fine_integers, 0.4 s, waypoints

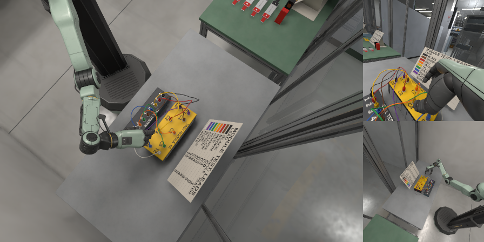R 754 57 271, -22 40 -89, 60 77 20, 39, tips 20 17 148, 20 96 150, 8 53 90, -14 48 80. Base. Camera 997 122 1289, -19 11 -98, 46 89 0
75365,5742,27075,-8395,-26317,-4632,3858,1965,1661,14833,1976,9561,14998,817,5298,8993,-1351,4831,7969,0,0,0

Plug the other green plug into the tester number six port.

done
